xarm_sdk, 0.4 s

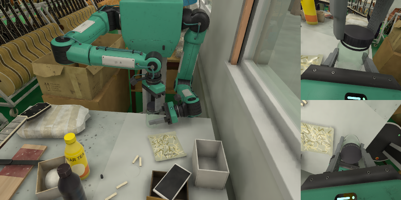R 485 49 121, 1 -1 -100, -75 -66 0, 57. L 486 39 46, 19 -95 -23, -98 -19 0, 66. Camera 1213 120 648, -82 -9 -57, -11 99 0
right.set_servo_cartesian([485.4, 48.7, 120.7, -179.9, -0.5, -48.6])
right.set_gripper_position(437)
left.set_servo_cartesian([486.3, 39.3, 46.4, 179.2, -76.4, -78.0])
left.set_gripper_position(514)

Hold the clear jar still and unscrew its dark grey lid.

right.set_servo_cartesian([484.1, 50.1, 121.6, -180.1, -0.4, 1.9])
right.set_gripper_position(362)
left.set_servo_cartesian([486.4, 37.5, 45.3, 178.0, -75.8, -77.0])
left.set_gripper_position(437)
